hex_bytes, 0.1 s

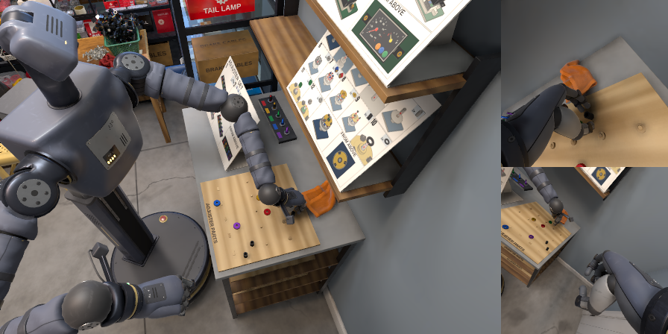R -178 730 164, 0 100 0, 93 0 37, 11, tips 17 28 107, 17 66 108, 6 43 74, -10 40 66, -21 39 60. L 155 1049 543, 0 100 0, -88 0 -47, 27, tips 15 -26 125, 24 -68 125, 6 -68 125, -10 -40 66, -21 -39 59. Base. Camera 1082, -1 81 58, 100 1 0

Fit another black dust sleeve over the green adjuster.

800800800800800800E0F800800800800800800800800800800800800800800800800800800800800800B63800800800800800800800800800800800800800800800800800800
